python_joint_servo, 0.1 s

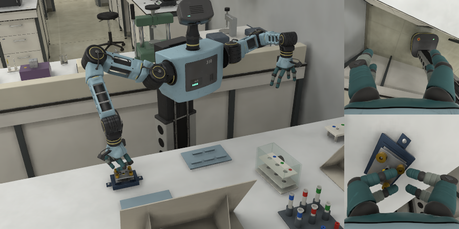R joints 44 130 -83 123 -77 50 -28, 193 -520 48, -1 4 -100, -96 -29 0, 14, tips 19 -15 109, 19 15 109, -19 15 109, -19 -14 109. L joints 97 110 -77 134 -78 105 -64, 278 402 211, 0 0 -100, 0 -100 0, 112, tips 19 66 131, 19 -66 131, -19 -66 131, -19 66 131. Torso joints 759. Base. Camera 1361 -1053 988, -72 50 -48, 59 81 -4
right.servo_j([0.760, 2.265, -1.453, 2.142, -1.343, 0.880, -0.481])
right.gripper.move(0.014)
right.move_thumb(0.019, -0.015, 0.109)
right.move_index(0.019, 0.015, 0.109)
right.move_middle(-0.019, 0.015, 0.109)
right.move_ring(-0.019, -0.014, 0.109)
left.servo_j([1.691, 1.916, -1.349, 2.340, -1.363, 1.839, -1.123])
left.gripper.move(0.112)
left.move_thumb(0.019, 0.066, 0.131)
left.move_index(0.019, -0.066, 0.131)
left.move_middle(-0.019, -0.066, 0.131)
left.move_ring(-0.019, 0.066, 0.131)
torso.move(0.759)
base.move(0.000, 0.000, 0.000)

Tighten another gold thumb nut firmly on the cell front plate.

right.servo_j([0.753, 2.261, -1.445, 2.146, -1.356, 0.881, -0.464])
right.gripper.move(0.012)
right.move_thumb(0.019, -0.012, 0.109)
right.move_index(0.019, 0.013, 0.109)
right.move_middle(-0.019, 0.013, 0.109)
right.move_ring(-0.019, -0.012, 0.109)
